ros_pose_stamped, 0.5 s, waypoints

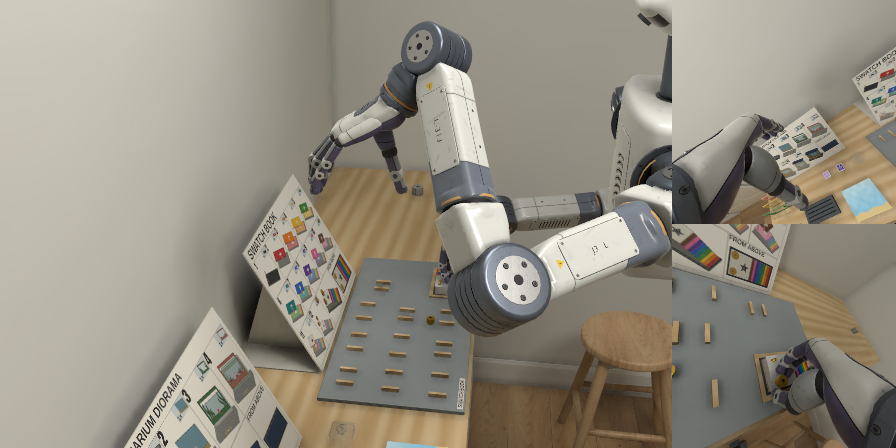R 403 -399 48, -1 -1 -100, 76 -65 0, 21, tips 15 29 124, 24 65 125, 6 65 125, -10 40 64, -21 39 60. L 519 248 548, 0 0 -100, -100 0 0, 96, tips 15 12 123, 21 -106 124, 4 -106 125, -13 -107 122, -28 -104 102. Base. Camera 329 1364 1015, 18 -89 -42, -98 -19 -2
right_pose: {position: {x: 0.4034, y: -0.3990, z: 0.0485}, orientation: {x: 0.909, y: 0.416, z: -0.006, w: 0.001}}
right_gripper: {position: 0.0212}
right_thumb: {thumb_x: 0.0152, thumb_y: 0.0288, thumb_z: 0.1241}
right_index: {index_x: 0.0238, index_y: 0.0647, index_z: 0.1254}
right_middle: {middle_x: 0.0063, middle_y: 0.0651, middle_z: 0.1250}
right_ring: {ring_x: -0.0096, ring_y: 0.0400, ring_z: 0.0644}
right_little: {little_x: -0.0211, little_y: 0.0391, little_z: 0.0596}
left_pose: {position: {x: 0.5188, y: 0.2476, z: 0.5484}, orientation: {x: 0.707, y: -0.707, z: 0.001, w: 0.000}}
left_gripper: {position: 0.0960}
left_thumb: {thumb_x: 0.0150, thumb_y: 0.0120, thumb_z: 0.1231}
left_index: {index_x: 0.0211, index_y: -0.1056, index_z: 0.1242}
left_middle: {middle_x: 0.0040, middle_y: -0.1062, middle_z: 0.1253}
left_ring: {ring_x: -0.0126, ring_y: -0.1069, ring_z: 0.1215}
left_little: {little_x: -0.0282, little_y: -0.1044, little_z: 0.1022}
base: {forward: 0.0000, left: 0.0000, turn_left: 0.000}

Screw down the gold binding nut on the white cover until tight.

right_pose: {position: {x: 0.4014, y: -0.3974, z: 0.0504}, orientation: {x: 0.622, y: 0.783, z: 0.000, w: -0.001}}
right_gripper: {position: 0.0207}
right_thumb: {thumb_x: 0.0153, thumb_y: 0.0286, thumb_z: 0.1241}
right_index: {index_x: 0.0241, index_y: 0.0640, index_z: 0.1253}
right_middle: {middle_x: 0.0063, middle_y: 0.0643, middle_z: 0.1250}
right_ring: {ring_x: -0.0096, ring_y: 0.0400, ring_z: 0.0652}
right_little: {little_x: -0.0208, little_y: 0.0392, little_z: 0.0598}
left_pose: {position: {x: 0.5187, y: 0.2475, z: 0.5485}, orientation: {x: 0.708, y: -0.707, z: 0.000, w: 0.000}}
base: {forward: -0.0001, left: -0.0001, turn_left: 0.000}
